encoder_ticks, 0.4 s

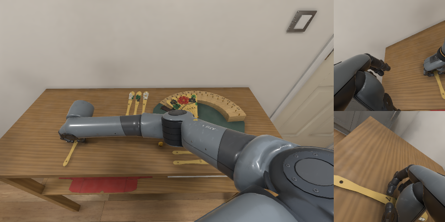R joints 64 6 -66 60 52 -48 16, 622 182 0, -2 1 -100, 63 78 -1, 5, tips 17 30 108, 25 60 109, 6 44 66, -13 41 59. L joints 24 61 7 129 60 -102 37, 516 320 295, 0 0 -100, -100 0 0, 96, tips 17 13 122, 29 -106 123, 6 -107 125, -18 -107 121. Torso joints 633. Base. Head -25 46. Camera 123 -34 569, 63 -29 -72, -42 -91 0
2772,2115,1294,2735,2644,1496,2226,5,17,30,108,25,60,109,6,44,66,-13,41,59,2323,2739,2124,3514,2729,882,2466,96,17,13,122,29,-106,123,6,-107,125,-18,-107,121,633,0,0,2048,1763,2571

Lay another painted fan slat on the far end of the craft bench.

2772,2115,1294,2735,2645,1496,2226,9,16,27,108,25,62,109,6,44,66,-13,41,59,2323,2739,2124,3514,2729,882,2466,96,17,13,122,29,-106,123,6,-107,125,-18,-107,121,633,0,0,2048,1763,2571
